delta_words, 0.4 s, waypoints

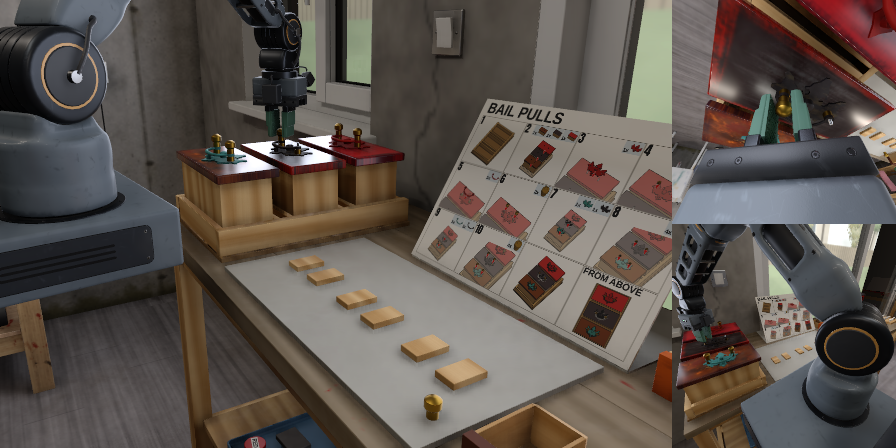R -112 189 1161, 0 100 0, 94 0 -33, 20. Base. Camera 376, 0 32 95, 100 0 0

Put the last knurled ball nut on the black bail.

R right 1 up 5 open 13 B500500500
